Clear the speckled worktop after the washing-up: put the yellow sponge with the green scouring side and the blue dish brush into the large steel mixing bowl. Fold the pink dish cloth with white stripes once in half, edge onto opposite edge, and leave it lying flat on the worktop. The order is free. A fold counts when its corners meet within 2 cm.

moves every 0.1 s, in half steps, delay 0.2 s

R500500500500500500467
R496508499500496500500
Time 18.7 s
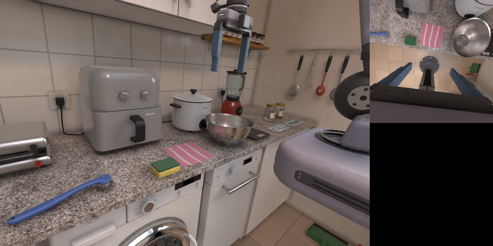C519 R536504413499600500579501561128e586436354

R487520497500488500500
R475536496500478500500
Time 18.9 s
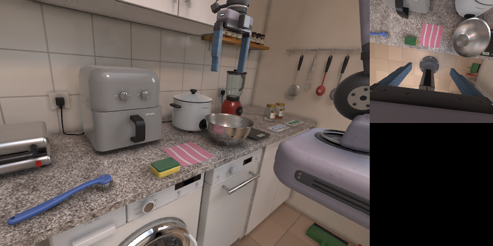C519 R536504413499600500579501561128e586436354

R465552492500470500500
R461560491500464500500
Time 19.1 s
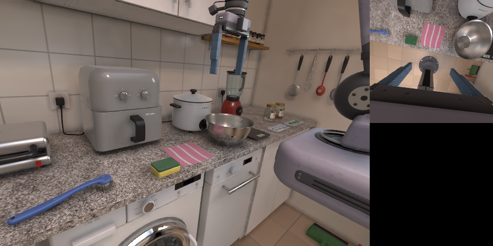C519 R534507412499600500575501566128e585436354

R459562490500462500500
R459564490500462500500
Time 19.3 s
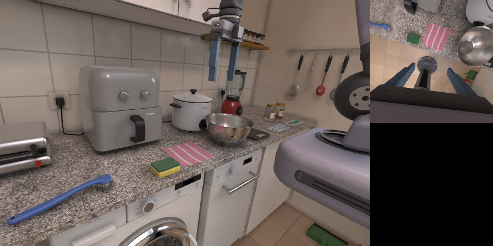C519 R530514411500600500566500575095e583437356

R458564492499462502500
R458562492500462503500
